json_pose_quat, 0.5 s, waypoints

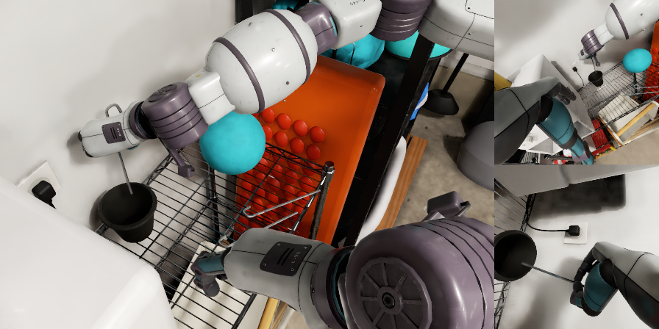R 915 201 251, 60 -50 -63, 65 76 0, 0, tips 24 46 133, 28 65 136, 9 56 79. L 447 401 389, 0 0 -100, -100 0 0, 119, tips 21 14 152, 30 -130 154, 6 -130 154. Camera 376 579 857, 33 -56 -76, -86 -51 0
{"right": {"position": [0.915, 0.201, 0.251], "rotation": [0.405, 0.311, 0.847, -0.147], "gripper": 0.000, "thumb": [0.024, 0.046, 0.133], "index": [0.028, 0.065, 0.136], "middle": [0.009, 0.056, 0.079]}, "left": {"position": [0.447, 0.401, 0.389], "rotation": [0.000, -0.707, 0.707, 0.000], "gripper": 0.119, "thumb": [0.021, 0.014, 0.152], "index": [0.030, -0.130, 0.154], "middle": [0.006, -0.130, 0.154]}}

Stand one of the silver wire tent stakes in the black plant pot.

{"right": {"position": [0.922, 0.214, 0.199], "rotation": [0.406, 0.304, 0.848, -0.151], "gripper": 0.001, "thumb": [0.025, 0.050, 0.131], "index": [0.028, 0.061, 0.133], "middle": [0.009, 0.056, 0.080]}, "left": {"position": [0.448, 0.401, 0.388]}}
